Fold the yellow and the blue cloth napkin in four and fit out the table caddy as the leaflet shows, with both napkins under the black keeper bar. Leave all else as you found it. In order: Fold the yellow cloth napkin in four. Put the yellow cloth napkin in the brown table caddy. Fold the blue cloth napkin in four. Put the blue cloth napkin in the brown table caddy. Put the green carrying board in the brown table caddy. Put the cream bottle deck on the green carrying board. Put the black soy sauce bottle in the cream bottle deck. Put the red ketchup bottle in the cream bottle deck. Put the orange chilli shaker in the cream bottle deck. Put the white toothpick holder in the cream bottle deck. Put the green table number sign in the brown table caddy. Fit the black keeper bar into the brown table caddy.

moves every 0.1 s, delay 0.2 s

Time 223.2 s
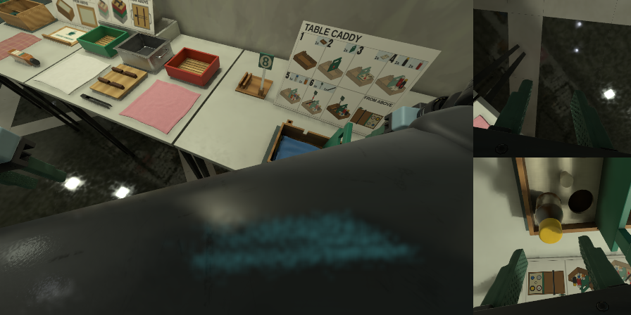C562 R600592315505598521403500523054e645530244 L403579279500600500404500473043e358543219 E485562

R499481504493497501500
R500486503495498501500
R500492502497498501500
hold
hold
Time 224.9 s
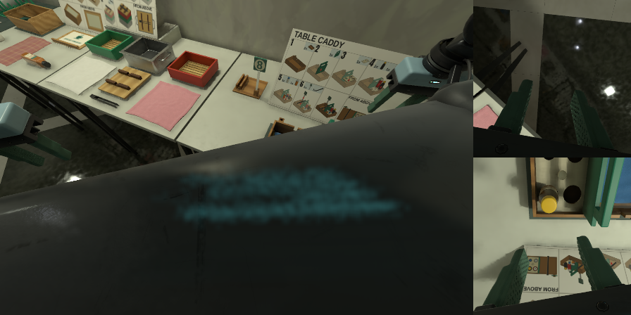C562 R597582330502600508401501516054e641524264 L399580292501600500404501473043e358554233 E485562

hold
hold
B501502495
B503505485
L499500500 B505510473
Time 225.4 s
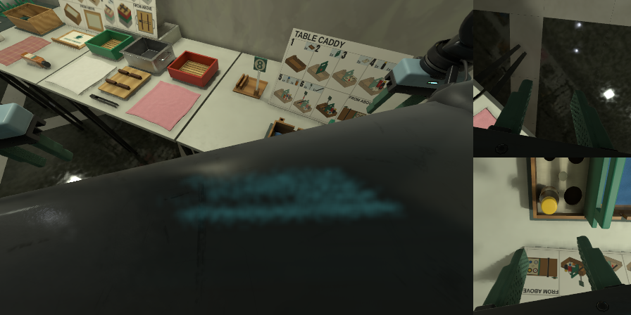C562 R597582330502600509401501516054e641523263 L400580291500600500404500473043e358554233 E485562

B506514461
B508518450
B511521441
B513524434
B513526428
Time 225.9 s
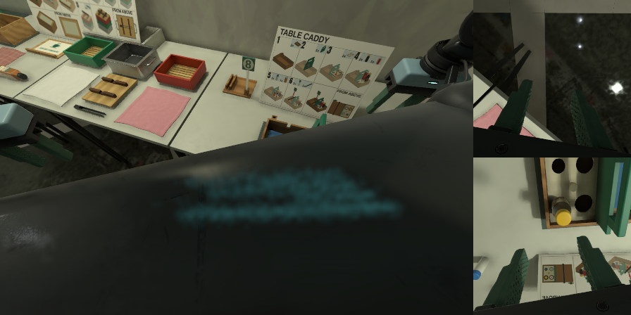C562 R597582330502600509401501516054e640523260 L400580291500600500404500473043e357554237 E485562

B514527424
B514527423
B514527424
B514526426
B513524431
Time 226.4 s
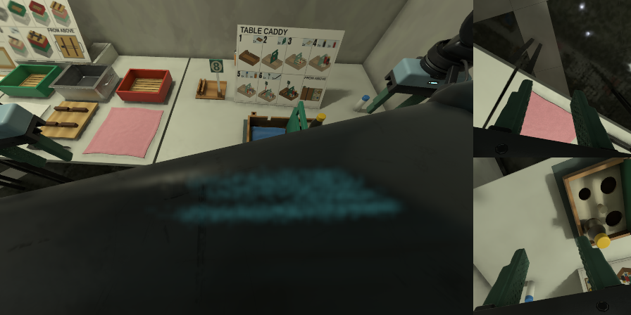C562 R597582330502600509401501516054e641523263 L400580291500600500404500473043e358554233 E485562

B511522438
B509519447
B508515457
B506511468
B503507479
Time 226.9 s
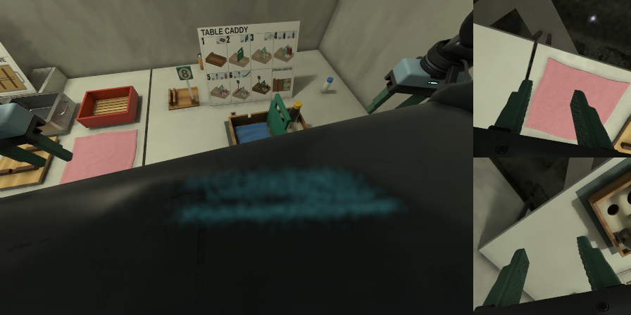C562 R597582330502600509401501516054e641523261 L400580291500600500404500473043e358554235 E485562

hold
B501501495
R501500499 B502501491
B504501482
B505502474
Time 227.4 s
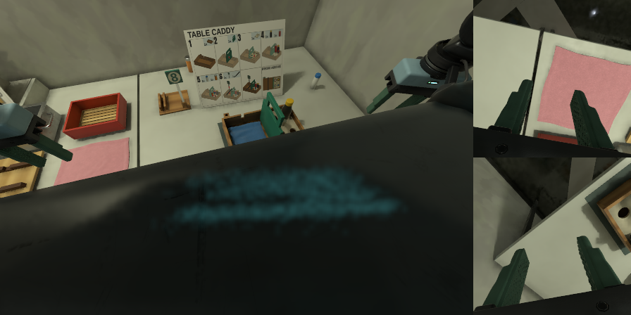C562 R597582330502600509401501516054e641523263 L400580291500600500404500473043e358554233 E485562

B507502467
B508503460
B509503454
B511503448
B512503442
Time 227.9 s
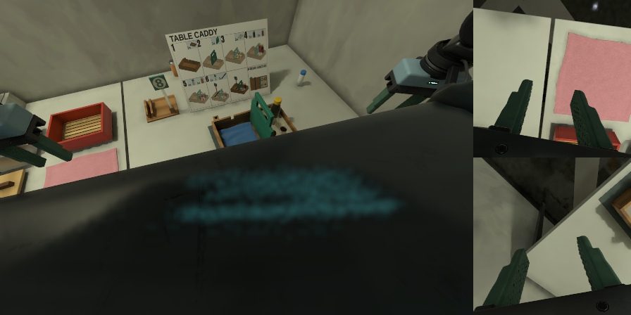C562 R597582330502600509401501516054e641523261 L400580291500600500404500473043e358554236 E485562

B513503437
B514503432
B515504428
B515504425
B516504422
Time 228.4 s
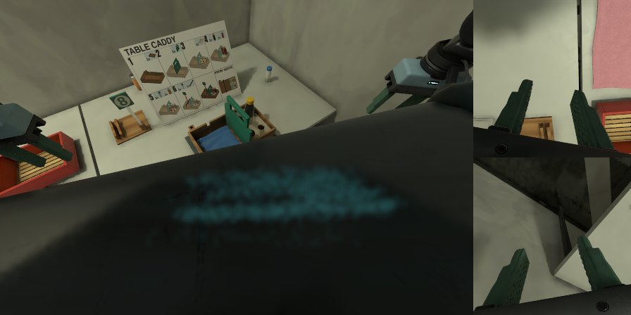C562 R597582330502600509401501516054e641523263 L400580291500600500404500473043e358554233 E485562

B516504419
B517504417
B517504417
B517504417
B517504417
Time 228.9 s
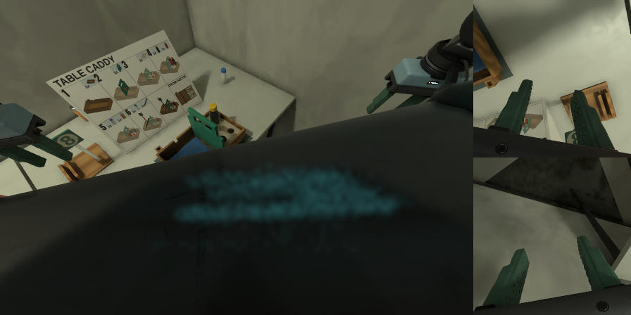C562 R597582330502600509401501516054e642523259 L400580291500600500404500473043e358554238 E485562

B517504418
B517504420
B516504422
B515504425
B514503429
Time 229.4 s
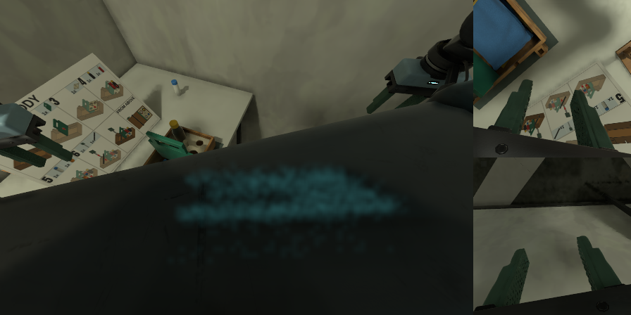C562 R597582330502600509401501516054e642523259 L400580291500600500404500473043e358554238 E485562

B514503433
B513503438
B511503443
B510503449
B509503456
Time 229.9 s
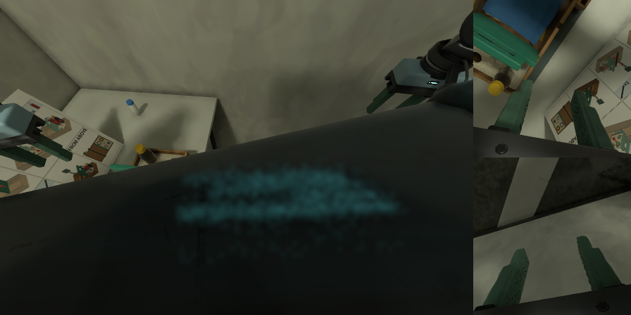C562 R597582330502600509401501516054e641523263 L400580291500600500404500473043e358554232 E485562

B508502462
B506502469
B505502476
B503501484
B502500491
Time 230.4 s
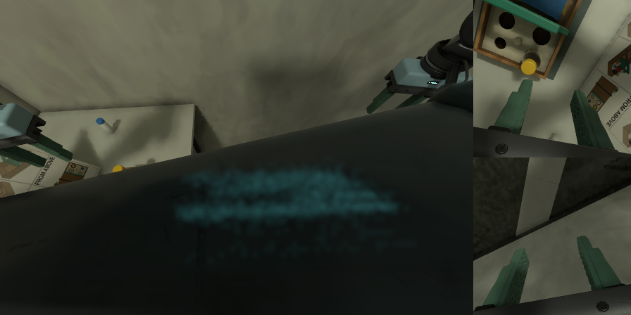C562 R597582330502600509401501516054e641523262 L400580291500600500404500473043e358554234 E485562

hold
hold
hold
hold
E505499
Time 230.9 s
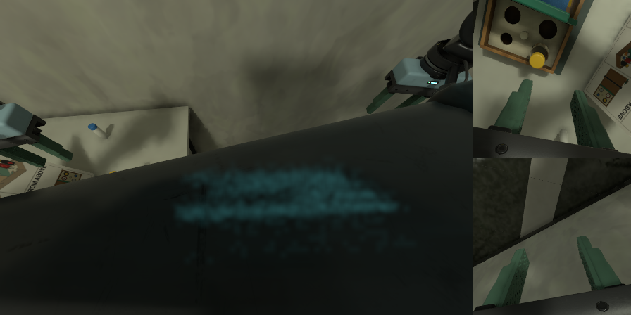C562 R597582330502600509401501516054e641523263 L400580291500600500404500473043e358554233 E485562

E523492
E552482
E585470
E614460
E636452
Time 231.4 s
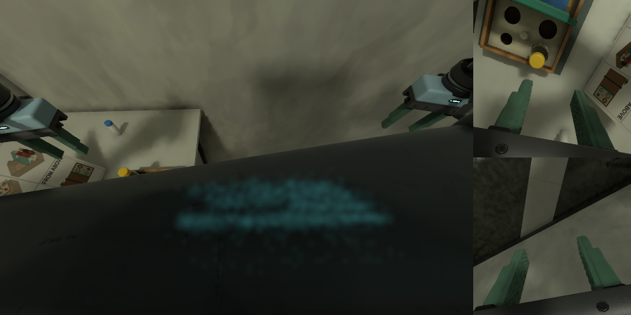C559 R612583310504600508406501534054e644524236 L411581307500600500400500490043e360555257 E495558

E650448
E653447
E646449
E629455
E603464
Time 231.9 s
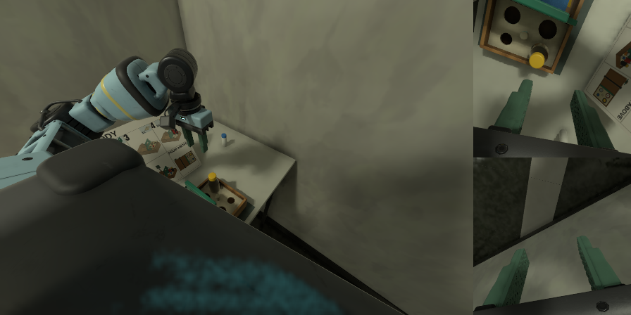C543 R633587206508600503456501590054e603528132 L487585345500600500422500563043e415559346 E540543

E570475
hold
hold
hold
hold
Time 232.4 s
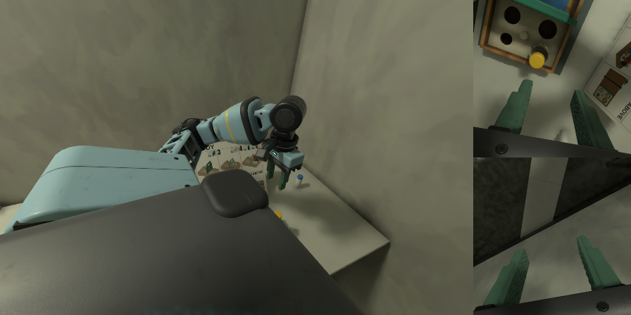C535 R614590158509600500493501600054e559531099 L530588341500600500451500587043e464562368 E562535

hold
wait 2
L494498506500501500505e490493500
L487496513500501500504
L478494520500502500500e467484498
L472494524500503500500
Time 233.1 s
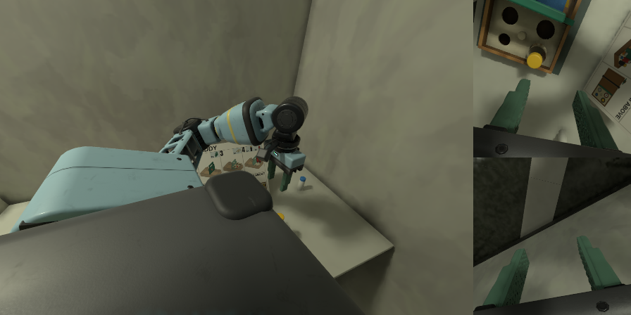C535 R613590157509600500494501600054e558531099 L528587343500600500452500588047e460559368 E562535

L470493527500503500500
L470493527500503500504
L470492528500503500500
L470492529501503500500
L470493529501503500500
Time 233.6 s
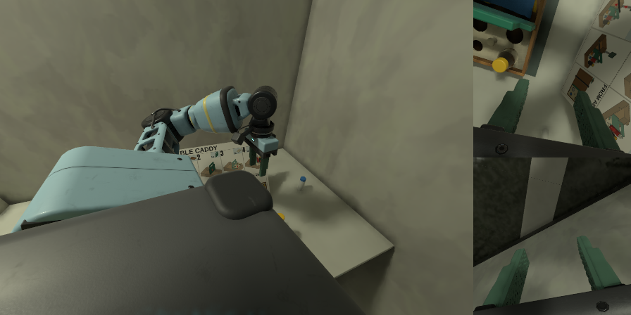C535 R613590157509600500494501600054e558531099 L513583357500600499458501591051e439550363 E562535

L470494528500503500504
L471495528500503500500
L471496529500503501500
L471496530501504501500e481492487
L470497531501504500500
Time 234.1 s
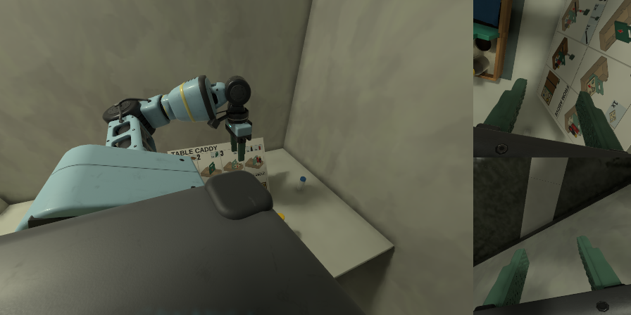C535 R613590157509600500494501600054e558531099 L497580373500600500463500593055e423542355 E562535

L471498531500504500500
L471498531500505500505
L472499530501505500500
L472500530501504500503
L472500530500504501500
